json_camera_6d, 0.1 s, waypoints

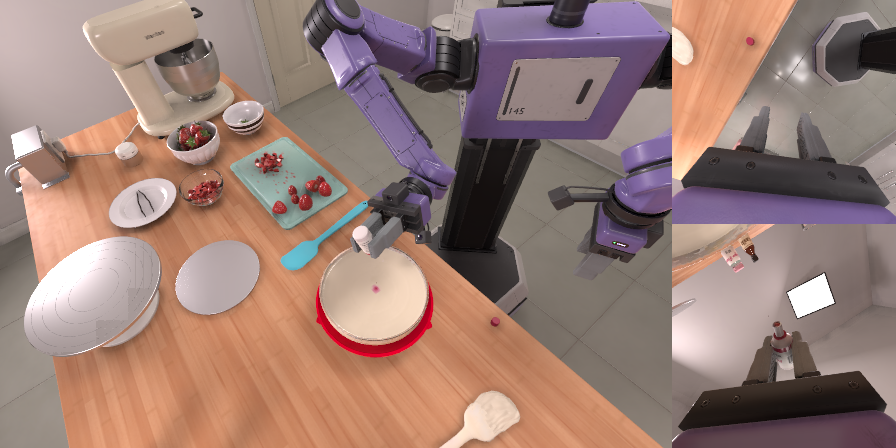R 49 33 556, -62 58 -52, 73 21 -64, 25. L 417 59 578, 10 62 78, 47 -72 51, 40. Camera 1593, -10 -62 -78
{"right": {"position": [0.049, 0.033, 0.556], "rotation": [0.266, 0.782, 0.563, 0.734, 0.214, -0.644], "gripper": 0.025}, "left": {"position": [0.417, 0.059, 0.578], "rotation": [-0.875, -0.316, 0.367, 0.473, -0.719, 0.509], "gripper": 0.040}}

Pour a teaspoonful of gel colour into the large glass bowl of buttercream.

{"right": {"position": [0.049, 0.033, 0.556], "rotation": [0.270, 0.782, 0.562, 0.732, 0.212, -0.647], "gripper": 0.018}, "left": {"position": [0.416, 0.059, 0.578], "rotation": [-0.882, -0.307, 0.359, 0.462, -0.719, 0.520], "gripper": 0.040}}
